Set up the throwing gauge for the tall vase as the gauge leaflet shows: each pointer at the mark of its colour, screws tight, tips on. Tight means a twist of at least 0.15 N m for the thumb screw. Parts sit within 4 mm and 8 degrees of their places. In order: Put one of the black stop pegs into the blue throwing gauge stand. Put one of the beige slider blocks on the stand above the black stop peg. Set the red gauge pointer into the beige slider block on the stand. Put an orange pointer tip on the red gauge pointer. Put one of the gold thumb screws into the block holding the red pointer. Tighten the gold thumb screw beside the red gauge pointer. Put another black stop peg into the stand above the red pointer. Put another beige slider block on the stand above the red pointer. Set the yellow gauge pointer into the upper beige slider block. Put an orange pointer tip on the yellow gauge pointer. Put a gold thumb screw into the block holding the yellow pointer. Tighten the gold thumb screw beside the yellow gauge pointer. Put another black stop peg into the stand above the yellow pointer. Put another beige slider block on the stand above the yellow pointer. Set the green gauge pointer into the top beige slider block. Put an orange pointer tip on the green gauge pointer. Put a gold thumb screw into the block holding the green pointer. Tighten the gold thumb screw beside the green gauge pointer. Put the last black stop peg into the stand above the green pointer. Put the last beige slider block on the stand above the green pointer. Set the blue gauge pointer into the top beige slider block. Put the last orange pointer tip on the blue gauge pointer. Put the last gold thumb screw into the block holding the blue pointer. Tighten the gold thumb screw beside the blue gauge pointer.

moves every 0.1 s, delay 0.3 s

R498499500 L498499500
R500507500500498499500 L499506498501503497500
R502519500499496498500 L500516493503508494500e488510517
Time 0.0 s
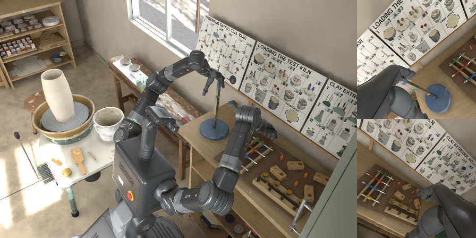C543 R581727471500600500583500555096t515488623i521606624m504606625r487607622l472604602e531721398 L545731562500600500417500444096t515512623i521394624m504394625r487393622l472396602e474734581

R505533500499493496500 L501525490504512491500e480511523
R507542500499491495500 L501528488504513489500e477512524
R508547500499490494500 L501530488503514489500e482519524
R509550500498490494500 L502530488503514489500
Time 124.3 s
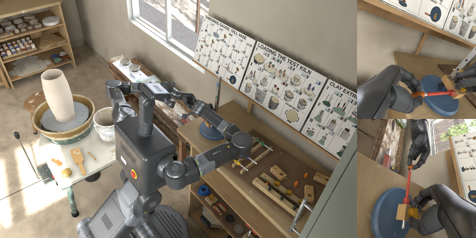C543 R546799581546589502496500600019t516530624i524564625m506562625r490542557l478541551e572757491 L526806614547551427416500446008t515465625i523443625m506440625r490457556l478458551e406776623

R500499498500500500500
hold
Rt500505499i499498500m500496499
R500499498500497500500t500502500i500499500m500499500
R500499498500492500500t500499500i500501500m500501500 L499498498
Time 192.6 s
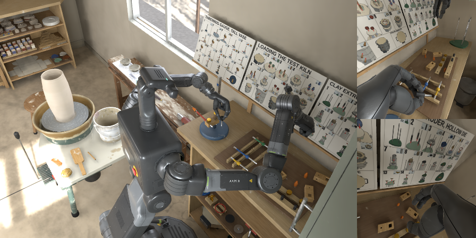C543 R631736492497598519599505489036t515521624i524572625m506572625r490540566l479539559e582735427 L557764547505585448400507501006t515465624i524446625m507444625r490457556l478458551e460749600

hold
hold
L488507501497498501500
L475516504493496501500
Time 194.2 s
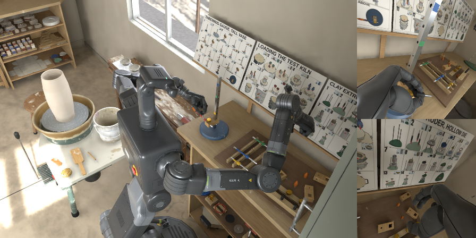C543 R631736492498598519599505489036t515521624i524572625m506572625r490540566l479539559e581736429 L534785581525556421405501470005t516465624i524445625m507444626r490457556l478458551e425741597

L517506522493484497500t500485495i498506498e507529491
L518503504494486497500t500484494i498507497m500509495e504522491
L517501491497491498500m500509496
L513499486499496499500t500486496i499505498m500507497
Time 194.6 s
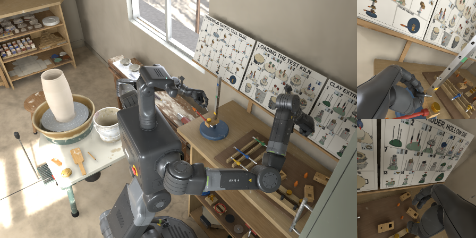C543 R631736492498598519599505489036t515521624i524572625m506572625r490540566l479539559e581736429 L541790603547543423414500449005t516465624i524446625m506444626r490457556l478458551e429753595

L507499489t499489497i499504499m499506498
L502498494
Lm500507497
hold
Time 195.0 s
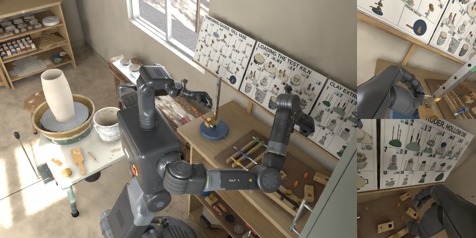C543 R631736492498598519599505489036t515521624i524572625m506572625r490540566l479539559e581736428 L547791601556539426420500440005t516465624i524446625m506444626r490457556l478458551e430759592

hold
hold
hold
L500498497
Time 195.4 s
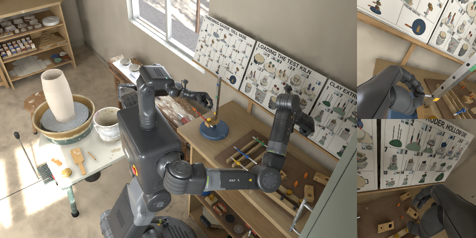C543 R631736492498598519599505489036t515521624i524572625m506572625r490540566l479539559e581736429 L547791600556539426420500440006t515465624i524446626m507444626r490457556l478458551e430759592

hold
hold
hold
L500500499498500498500
L501502499497500497500
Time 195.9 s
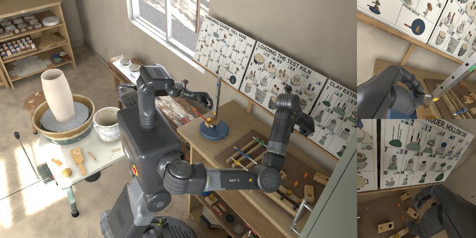C543 R631736492498598519599505489036t515521624i524572625m506572625r490540566l479539559e581736428 L547790600556539426420500440006t515465624i524446625m507444626r490457556l478458551e430759592

L501502498
L501499497499500499500
L501499496
L501499496
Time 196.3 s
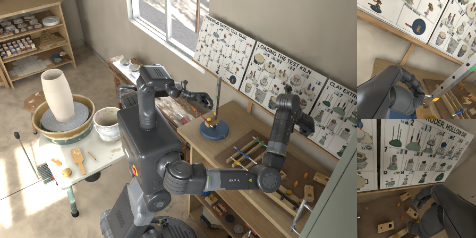C543 R631736492498598519599505489036t515521624i524572625m506572625r490540566l479539559e581736428 L548791600556536426420500440006t515465624i524446625m507444626r490457556l478458551e430761591

L501499496
L501498497
L501498496
L501498496
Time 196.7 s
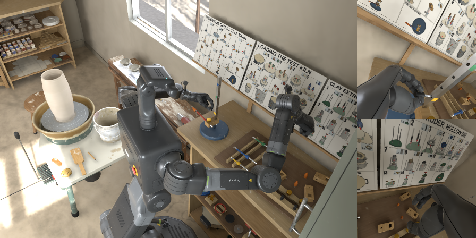C543 R631736492498598519599505489036t515521624i524572625m506572625r490540566l479539559e581736428 L548791599557535425420500440006t515465624i524446625m507444626r490457556l478458551e431762591

L501498496
hold
hold
hold
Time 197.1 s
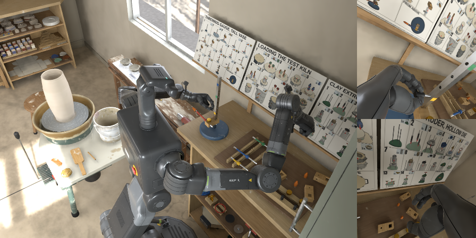C543 R631736492498598519599505489036t515521624i524572625m506572625r490540566l479539559e581736428 L549791598557535425420500440006t515465624i524446625m507444626r490457556l478458551e431762591

L503499493
L507499487
L507499486
L505499489
L503499493
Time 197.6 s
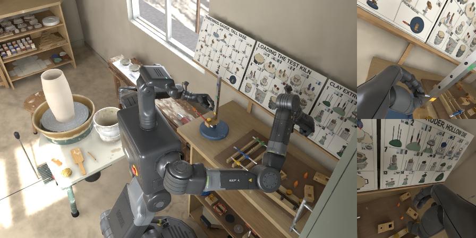C543 R631736492498598519599505489036t515521624i524572625m506572625r490540566l479539559e581736429 L550791597557535425420500440006t515465624i524446625m507444626r490457556l478458551e431762591

Lt501488496
L500499498i498505498
Lt501486495m499508496
Lt500488496i499504498m499507497
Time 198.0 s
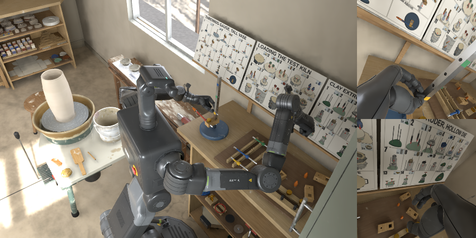C543 R631736492498598519599505489036t515521624i524572625m506572625r490540566l479539559e581736429 L552791593557535425420500439006t515465624i524446625m507444626r490457556l478458551e432762591

Lt500494498i500502499m500503498
L500499498501500501500t500501500i501500500m501500500
Li500499500m500499500
Lt500501500i500498500m500498500
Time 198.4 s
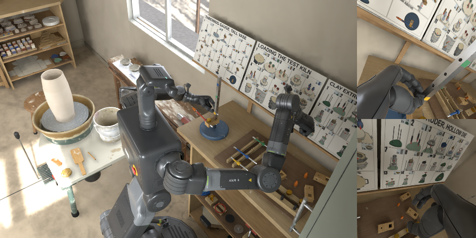C543 R631736492498598519599505489036t515521624i524572625m506572625r490540566l479539559e581736429 L552791593557535425420500440005t516465624i523445625m506444626r490457556l478458551e432762591

Lt500502500i500498500m500498500
L500499498500500499500t500503500i500497500m500497500
L499499500t500508500i500489500m500491500r500502504l501502502
L497498503r500501504l500501503
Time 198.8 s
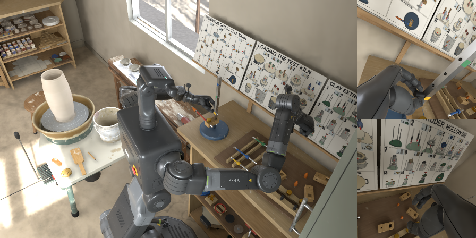C543 R631736492498598519599505489036t515521624i524572625m506572625r490540566l479539559e581736428 L552791593556536426420500440008t516467624i524445625m507443626r490457556l478458551e432762591

L494498506t500503500r500502507l501502506
L492499510l500501504
L491499514r500500503
L489498517r500500502l500500502
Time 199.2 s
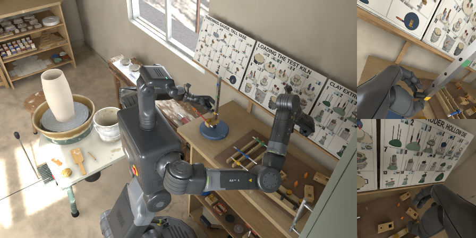C543 R631736492498598519599505489036t515521624i524572625m506572625r490540566l479539559e581736428 L552791593557535425420500440024t515474624i524435625m507434626r490458559l478459553e432762591

L490498514r500500502
L494499507l500500502
Lr500500501
hold
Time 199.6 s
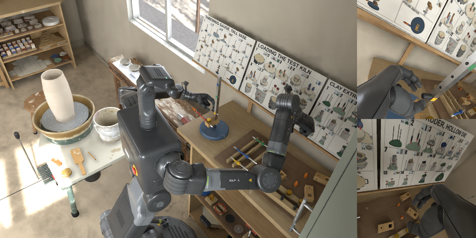C543 R631736492498598519599505489036t515521624i524572625m506572625r490540566l479539559e581736429 L548791599557535426420500439026t516474624i524432625m507433626r490459564l478460557e431762591

hold
Lt499501500i499498500m499501499
Lt499509502i498489502m499509493
Lt499522502i497475502m499521476
Lt500531499i496469499m500522461
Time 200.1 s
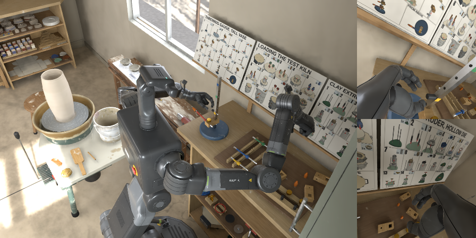C543 R631736492498598519599505489036t515521624i524572625m506572625r490540566l479539559e581736428 L547791601557535425420500440026t516474624i524432625m507433626r490459566l478460559e431762591

Lt501528497i495475496m502512461
Lt501518497i494487496m501503479
Lt500508498m500501492
Lm500499495
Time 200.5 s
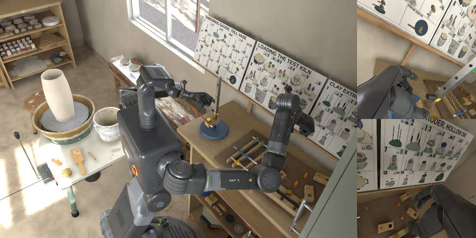C543 R631736492498598519599505489036t515521624i524572625m506572625r490540566l479539559e581736428 L547791601557535425420500440055t515500626i520402626m506457592r490459566l478460559e431762591

Lm500499496
hold
hold
hold
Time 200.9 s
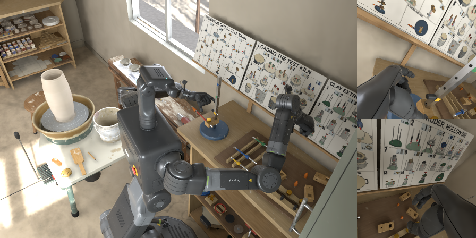C543 R631736492498598519599505489036t515521624i524572625m506572625r490540566l479539559e581736428 L547791601557535425420500440072t515512623i515394623m506457575r490459566l478460559e431762591

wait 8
L488495503500507501500t500493502i500508502
L477492505501515502500t500487502i500514502e502488507
L468488499501519503500t500485501i500517501
L466487485502520503500t500489500i500513500
L469487469503518503500t500491499i500512500
L475489456506517503500t500489500i500513500
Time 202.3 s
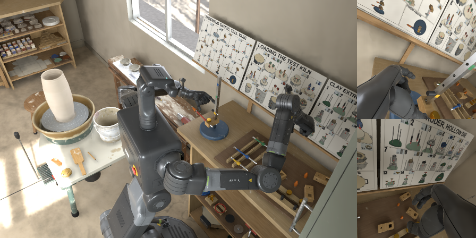C543 R631736492498598519599505489036t515521624i524572625m506572625r490540566l479539559e581736428 L542790603549536421415499447061t515506625i515403625m506456574r490459566l478460559e431760592

L487493447508513504500t500488500i500512500
L499497443510509504500t500489500i500511500
L511500442511504503500t500491500i500505500
L519502445512501503500t500491500i500504500
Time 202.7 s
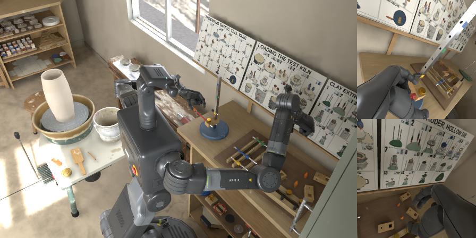C543 R631736492498598519599505489036t515521624i524572625m506572625r490540566l479539559e581736428 L529786592526542413404497470038t515491624i515421625m506456574r490459566l478460559e425752594

L524503448512498503500t500498499i500505499m500500499l501500500
L527504451512496503500t500500499i500502500m499500500e521503507
L528504455511496502500t500499500i500501500e527509506
L527503460511496501500t501492499i501506499m500500499r500500499l500500499e530519502
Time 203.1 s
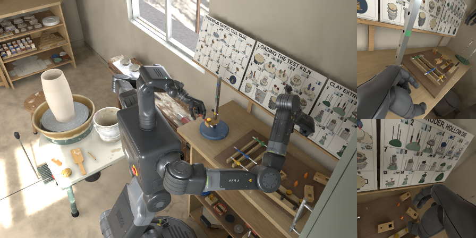C543 R631736492498598519599505489036t515521624i524572625m506572625r490540566l479539559e581736429 L531787569516556419403496478020t515478625i515430625m506457574r490459566l478460559e424746595

L528504461511494502500t500498500i500499500m501500500r500500501l500501501
L532507460512492503500t500497500i500503500r500501500l500501500
L537508459513491504500t499502501i499497501m500500501r500500501l500500501
L540508459514490504500i499498500
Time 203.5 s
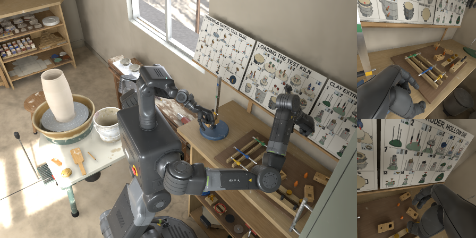C543 R631736492498598519599505489036t515521624i524572625m506572625r490540566l479539559e581736429 L541789553517567428404496474017t515477624i516432625m506457574r490459566l479460559e434750597

L541509460514489505500
L541511460515488506500
L540514462515487506500
L536516466514487507500
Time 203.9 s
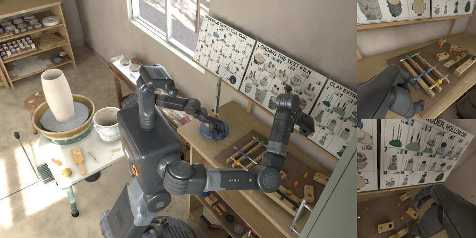C543 R631736492498598519599505489036t515521624i524572625m506572625r490540566l479539559e581736429 L557794535521580444408497462015t515474624i515433625m506457574r490460566l479461560e456769590

L530519472513487508500
L522521480513488508500e543502463
L514519487510490506500
L506510494506494503500
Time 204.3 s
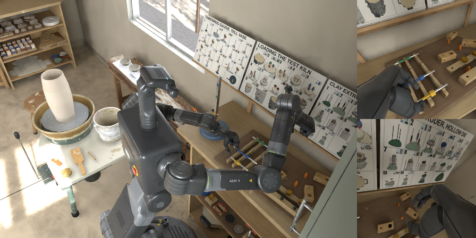C543 R632736491498598519599505489036t515521624i524572625m506572625r490540566l479539559e581736429 L573800520521591465416499446016t515475624i515432625m506457574r490460566l479461560e484780572

hold
hold
hold
hold
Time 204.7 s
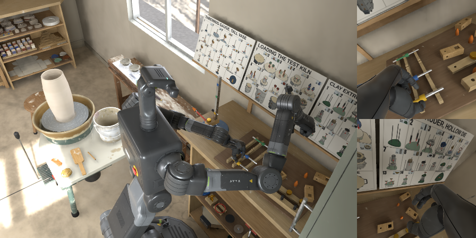C543 R632736491497598519599505489036t515521624i524572625m506572625r490540566l479539559e581736428 L580807515517596480424500435016t515475624i515432625m506457574r490460566l479461560e496781560

L499500500
hold
L498501501
L498500502
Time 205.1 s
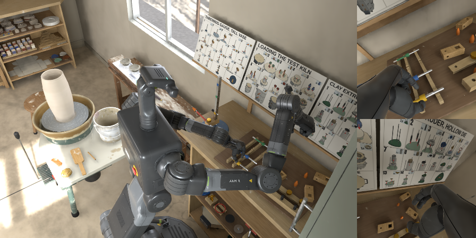C543 R631736491498598519599505489036t515521624i524572625m506572625r490540566l479539559e581736428 L580807515517597481424500435016t515475624i515432625m506457574r490460566l479461560e496781560

hold
hold
hold
L500508500500499500500
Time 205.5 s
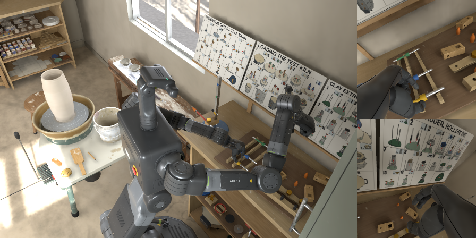C543 R632736491497598519599505489036t515521624i524572625m506572625r490540566l479539559e581736428 L580808515517597481424500435016t515475624i515432625m506457574r490460566l479461560e496781561

L500516499500498500500
L499520499500498501500
L499517500501499501500t500496500i500502500
L499510500t500494500i500504500
L499503500t500494500i500504500
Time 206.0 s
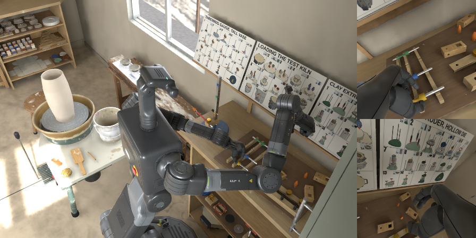C543 R631736491498598519599505489036t515521624i524572625m506572625r490540566l479539559e581736428 L580811515517597481425500434016t515475624i515432625m506457574r490460566l479461560e495782560

Lt500495500i500504500
L498499501499500499500t500495500i500504500
Lt500500499i500504500
Li500505500
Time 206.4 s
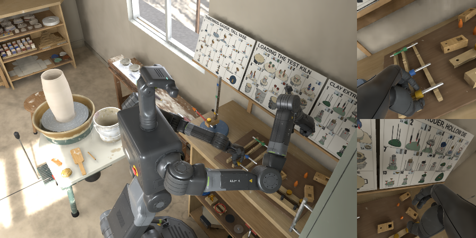C543 R631736491498598519599505489036t515521624i524572625m506572625r490540566l479539559e581736428 L580816515516597482426500433009t515470625i515435625m506457574r490460566l479461560e494784558

Lt501494499i501504499r500500499l500500499
Lt501487497i501508497m500500497r500500497l500500497
L499496500t502482495i502512495l501500497
L499492500t501484495m500500497r500500497
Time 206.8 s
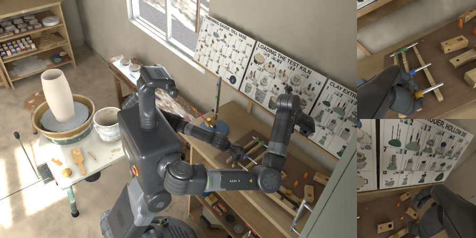C543 R631736491498598519599505489036t515521624i524572625m506572625r490540566l479539559e581736428 L580816515517597481426500433007t515469624i515439626m506457574r490460566l479461560e494784559

L499487500499500499500m500500497r500500497l501499498
L499483500i502513496m500500497r500500497l501500498e505494504
L499479500m500500497r500500497l500500498e508492504
L499478500m500500497r500500497l500500498
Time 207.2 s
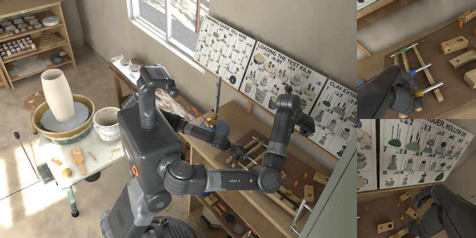C543 R631736491497598519599505489036t515521624i524572625m506572625r490540566l479539559e581736429 L580815515517597481426500433004t515466624i515439625m506456572r490460564l479461557e494784559

L499485500
Lt502486496m500500497r500499497l500499498
hold
Lm500500497l500499498
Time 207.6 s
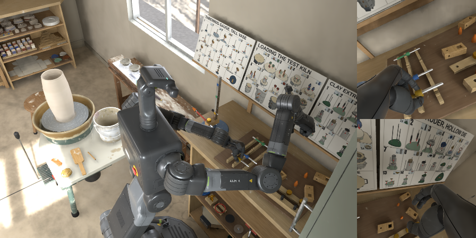C543 R631736491498598519599505489036t515521624i524572625m506572625r490540566l479539559e581736429 L580808515518596480426500433003t515466624i515439625m507456568r490460560l479460555e496781560

Li502514495m500499498r499499499
R498506501501503499500t500494500i500506500m500507500 L494497504500502500500
R497518502502508499500t500488500i500512500m500512500 L486494511500505500500
R497532504503512499500t500484500i500516500m500516500 L477491519499508501500r500498499l500499500
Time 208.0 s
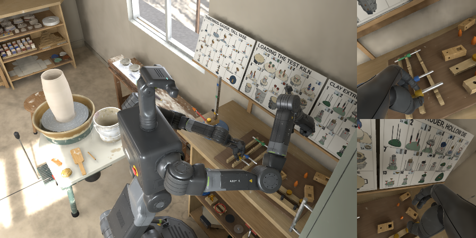C543 R631736491498598519599505489036t515521624i524572625m506572625r490540566l479539559e581736429 L580806515518596480426500433003t515466624i515438625m507456565r490459557l479459552e497781560

R497540505503515498500t500483500i500517500m500517500 L471488525498510501500
R496545506504517498500t500483500i500517500m500517500 L467486529498512501500e465488538
R496546506504518498500t500487500i499509500m500512500 L465486531498513501500e461483539
R496546506504519497500i500506500 L465485531498513501500e459480538
